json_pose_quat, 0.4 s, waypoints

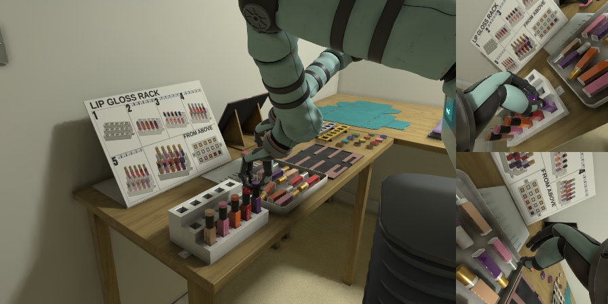R 501 -287 93, -9 -33 -94, 96 -28 0, 21, tips 13 22 105, 18 56 106, 4 57 105. L 444 -19 101, 0 1 -100, -98 19 1, 8, tips 15 -30 104, 19 -51 105, 2 -51 105. Base. Camera 224 652 466, 37 -85 -37, -92 -40 0
{"right": {"position": [0.501, -0.287, 0.093], "rotation": [0.105, 0.789, 0.590, -0.138], "gripper": 0.021, "thumb": [0.013, 0.022, 0.105], "index": [0.018, 0.056, 0.106], "middle": [0.004, 0.057, 0.105]}, "left": {"position": [0.444, -0.019, 0.101], "rotation": [0.000, -0.638, 0.770, 0.004], "gripper": 0.008, "thumb": [0.015, -0.030, 0.104], "index": [0.019, -0.051, 0.105], "middle": [0.002, -0.051, 0.105]}, "base": [0.000, 0.000, 0.000]}

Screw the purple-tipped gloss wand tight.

{"right": {"position": [0.501, -0.288, 0.093], "gripper": 0.022}, "left": {"position": [0.443, -0.018, 0.100], "rotation": [-0.002, -0.471, 0.882, 0.003], "gripper": 0.000, "thumb": [0.015, -0.055, 0.092], "index": [0.016, -0.033, 0.097], "middle": [0.004, -0.041, 0.101]}}
